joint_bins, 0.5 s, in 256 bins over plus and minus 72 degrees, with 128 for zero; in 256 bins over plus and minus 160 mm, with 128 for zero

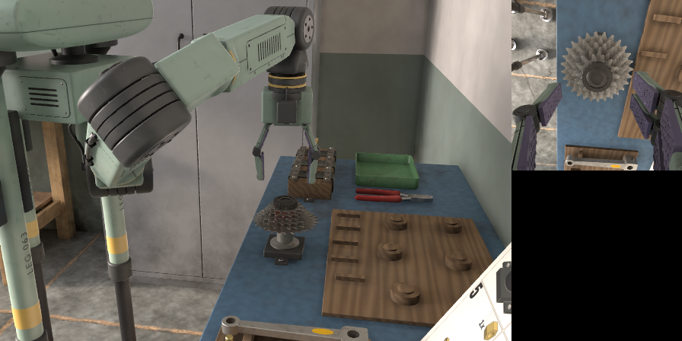R joints 57 114 -57 129 -51 97 -23, 502 96 148, 0 1 -100, 96 26 0, 76. Torso joints 572. Base. Camera 733 -738 459, -31 89 -34, 95 32 0

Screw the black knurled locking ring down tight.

127 134 138 115 137 138 125 191 128 128 128 128
